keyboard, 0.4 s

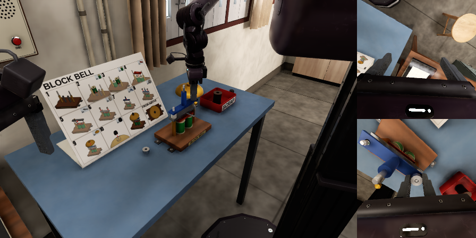R 57 414 785, 0 100 0, -5 0 100, 25. L -220 225 206, 0 100 0, -29 0 -96, 110. Base. Camera 1382, 0 56 83, 100 0 0

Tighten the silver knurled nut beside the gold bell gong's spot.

R> a1 w1 e48 x8
